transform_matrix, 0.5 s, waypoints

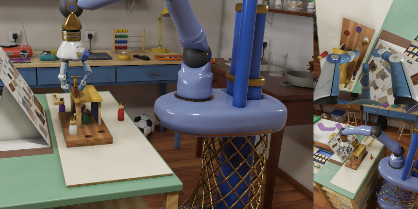R 558 145 196, 1 1 -100, 98 -17 1, 37, tips 0 -26 147, 23 13 146, -23 13 147. Base. Camera 696 1396 521, -31 -90 -29, -95 31 4
matrix: 0.175 0.985 0.009 0.558 0.985 -0.175 0.006 0.145 0.007 0.007 -1.000 0.196; gripper: 0.037; thumb: 0.000 -0.026 0.147; index: 0.023 0.013 0.146; middle: -0.023 0.013 0.147
base: 0.000 0.000 0.000

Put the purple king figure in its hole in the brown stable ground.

matrix: 0.348 0.937 -0.030 0.566 0.931 -0.342 0.124 -0.034 0.106 -0.071 -0.992 0.230; index: 0.022 0.013 0.147; middle: -0.022 0.013 0.147
